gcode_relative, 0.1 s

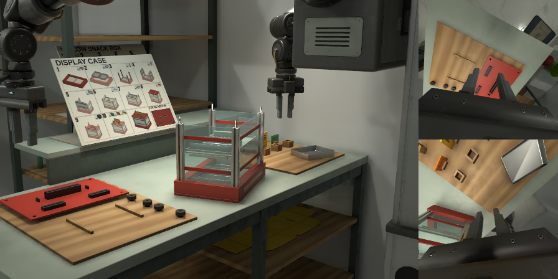R 436 -342 180, 0 0 -100, -64 -77 0, 24. L 633 482 215, 0 0 -100, 99 11 0, 40. Base. Camera -358 1064 454, 61 -76 -22, -78 -62 0

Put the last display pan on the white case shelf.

T1 G91 G1 X1.2 Y-9.8 Z-14.1 A-0.1 B0.0 C2.6 S24.2
